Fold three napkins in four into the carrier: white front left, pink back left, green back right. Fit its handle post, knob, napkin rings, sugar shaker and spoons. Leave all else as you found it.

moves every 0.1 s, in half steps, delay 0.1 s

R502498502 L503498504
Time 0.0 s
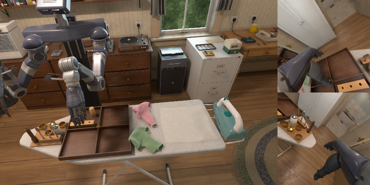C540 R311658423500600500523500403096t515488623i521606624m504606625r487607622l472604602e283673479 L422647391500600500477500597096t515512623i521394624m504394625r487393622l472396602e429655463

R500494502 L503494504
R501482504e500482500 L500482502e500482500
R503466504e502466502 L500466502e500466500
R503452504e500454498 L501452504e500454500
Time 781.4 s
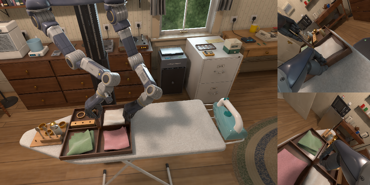C540 R439665402500600499403500475006t514534624i521546624m505563627r490543556l478541551e409612464 L481688421486599499599514507001t516460624i521445627m504444626r487444622l473450609e493635492

Rt501486500i500527500m500514499r500497503l501498505
R497500507t501486500i501532497r500498506l500499504 Lt502480492i500515494
Rt501491500i502526496m501506499r500499504l501498504
Ri503511500l500499504
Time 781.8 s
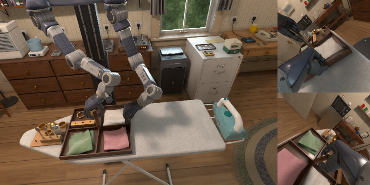C540 R439665402500600500403500475035t515522624i521569624m506575626r490540559l478540554e409612464 L481688421486599499599514507001t515460625i521445626m504444626r486444622l473450609e493635492

Ri502499503m501498500r500500502l501499504 Li498513495
Ri501495503m500499500r500500502l500501503
Rr500500502l501500502
Rr500500502
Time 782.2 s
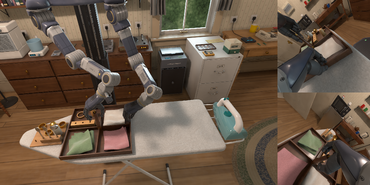C540 R439665402500600500403500475043t515518624i524578625m507576625r490540563l479539558e409612464 L482688421486599499599514507001t516460625i522445626m504444626r486444622l473450609e493635491

R496498503i500499500r500500502
R493500507r500500502
R493500507500492500500
R495500505500478500500
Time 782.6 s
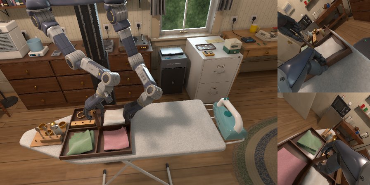C540 R438665403500600500403500474042t515518624i523576625m506575625r490540565l479539560e409613464 L482688421486599499599514507001t516460625i522445626m504444626r486444622l473450609e493635491

R498500502500460500500
R498500502500442500500
R496498503500428500500 Lt501481492i498514494
R496500503500418500500
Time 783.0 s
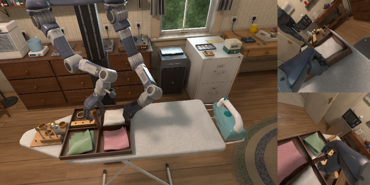C540 R438665403500600500419500442042t515518624i523576625m506575625r490540566l479539560e403621469 L482688421486599499599514507001t516460625i522445626m504444626r486444622l473450609e493635491

R498500500500412500500
R498500500500410500500
R498498502500410500500
R498498502500410500500
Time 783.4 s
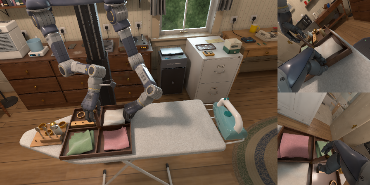C540 R438665403499600500473500404042t515518624i523576625m506575625r490540566l479539560e388633476 L482688421486599499599514507001t515460624i520445626m504444626r486444622l473450609e493635491

R496500503500410498500
R496500501500410498500
R498500500500410500500
R498500500500410500500
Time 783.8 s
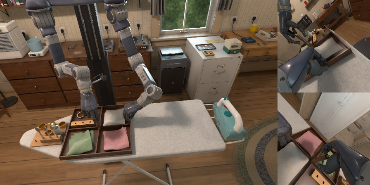C540 R438665403500600500540500408042t515518624i523576625m506575625r490540566l479539560e376638481 L482688421486599499599514507001t515461624i520445626m504444626r486444622l473450609e493635491

R496500501500410500500
R498500500500410498500
R498500500502410498500
R498500502502410500500
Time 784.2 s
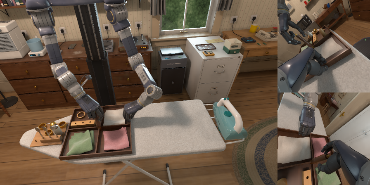C540 R438665403500600499589500454042t515518624i523576625m506575625r490540566l479539560e373636476 L482688421486599499599514507001t515461624i520445626m504444626r486444622l473450609e493635491

R498498500502410500500
R496498501500410500500
R496498503500414500500
R498498502502420500500
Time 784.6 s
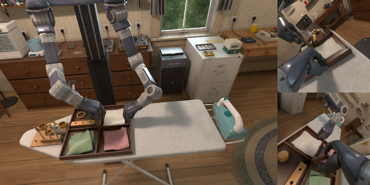C540 R438665403500600499598500521042t515518624i523576625m506575625r490540566l479539560e374628461 L482688421486599499599514507001t515461624i520445626m504444626r486444622l473450609e493635491

R498498502502434500500
R496496503500452500500
R497498505500470500500
R498498502500486500500
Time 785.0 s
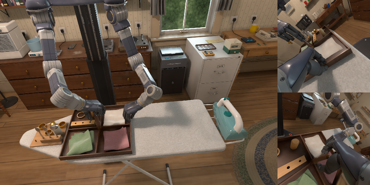C540 R438665403500600500579500561042t515518624i523576625m506575625r490540566l479539560e379617449 L482688421486599499599514507001t515461624i520445626m504444626r486444622l473450609e493635491

hold
L498498502
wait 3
R497500505
hold
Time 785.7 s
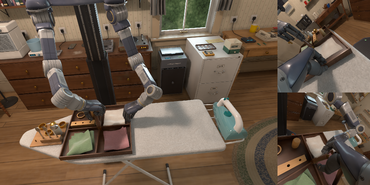C540 R438665403500600500577500564042t515518624i523576625m506575625r490540566l479539560e381615448 L482688421486599499599514507001t515461624i520445626m504444626r486444622l473450609e493635491

hold
hold
Rt500508500i500492500m500492500 Lt501481493r501506497
Rt500511500i500489500m500488500
Rt500511500i500489500m500488500
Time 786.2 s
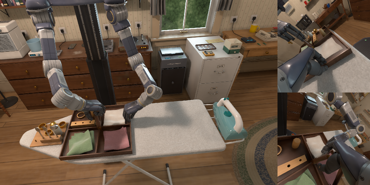C540 R438665403500600500577500564035t515522624i523572625m506572625r490540566l479539560e380615448 L482688421486599499599514507001t515461624i520445626m504444626r486444622l473450609e493635491

Rt500510500i500489500m500489500
Rt500508500i500495500m500495500
Rt500502500i500495500m500496500
Rt500502499m500498499
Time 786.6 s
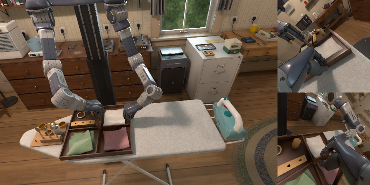C540 R438665403500600500577500564013t515532625i524560625m506560626r490540566l479539560e380615448 L482688421486599499599514507001t515461625i520445626m504445626r486445622l473450609e493635491

Rt501512496i499494498m500493497r500500498l500501498
Rt502521492i498491496m499489495r500500497l501500497
Rt502519493m499490495
Rt501513496i499494498m499492497r500500497l501500497
Rr500500497
Rl500500497
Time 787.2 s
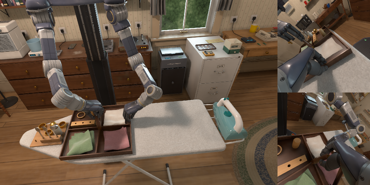C540 R438665403500600500577500564010t515534624i523558625m506559625r490540563l479539557e380615448 L482688421487599499599514507001t515461625i520446626m504445626r486445622l473450609e493635491

Rt501512496m500493497r500500497l500500498
R497498505500506500500i499495498l500500498
R496498503500516500500t501511497i499496499r500501497l500501498
R496498503500528500500m500494498
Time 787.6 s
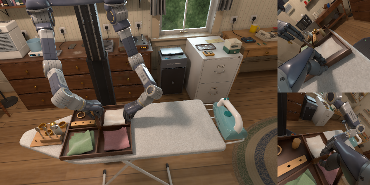C540 R438665403500600500578500562010t515533624i523558625m506559625r490540559l479539554e380616448 L482688421486599499599514507001t515461625i520446626m504445626r486445622l473450609e493635491

R496498503498540500500t502510497
R496498503498550500500r500501499l500501499
R498498502500556500500i500496499
R498500502500560500500t501509498r499501499l500501499
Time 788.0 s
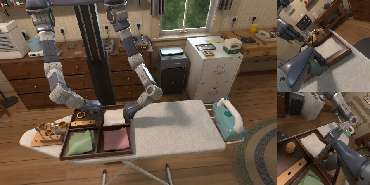C540 R438665403500600500593501537011t515533624i523558625m506559626r490541557l479540552e376624455 L482688421486599499599514507001t515461625i520446626m504445626r486445622l473450609e493635491

R496500503500560498500t501508498i500497499m500494497r499501499l500501499
R496498503500560500500
R496498503500560500500t501509497i499496499r500501499
R498500502500560500500
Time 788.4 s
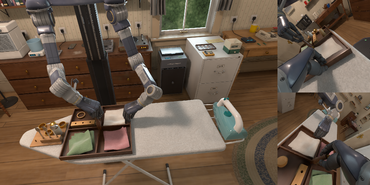C540 R438665403500600500600500492011t515533624i524558625m506559626r490542556l478542551e373632466 L482688421486599499599514507001t515461625i520445626m504445626r486445622l473450609e493635491

R498500502500560500500t502510497i499495498m500492497r500501500
R498498502500560500500t501508497i499496498m500493497
R498498502500562500500t501507499i499497499m500494498
R496498503498562500500t501508498m500493497
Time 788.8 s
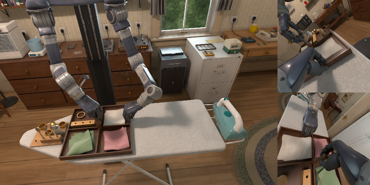C540 R438665403500600500586500449010t515533624i524558625m506559626r490543556l478542551e372636475 L482688421486599499599514507001t515461625i520445626m504445626r486445622l473450609e493635491

R496498503498560502500i499496499
R498498502500560502500
R496498503500560500500t501509497i499495498
R496498503500560500500t501506498i499496499m499494497
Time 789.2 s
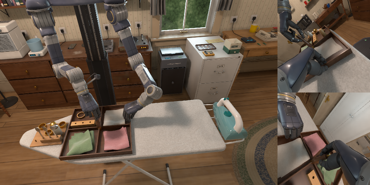C540 R438665403499600500554500416011t515533624i524559625m507559626r490543556l478542551e374638480 L482688421486599499599514507001t515461625i520445626m504445626r486445622l473450609e493635491

R496498503500562500500i499497499
R496498503500562500500i499496499
R496498503500562500500
R498498502500560500500t500508497i499495498m500494497
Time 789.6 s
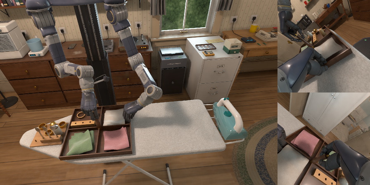C540 R438665403500600500510500401011t516533624i524559625m506559625r490543556l478542551e378637480 L482688421486599499599514507001t515461625i520445626m504444626r486445622l473450609e493635491

R498498502500560500500t500507498m500495498
R498498502500560500500t500508498
R496498503500562500500t500510498m500494498
R496498503500562500500t501511497i499495498
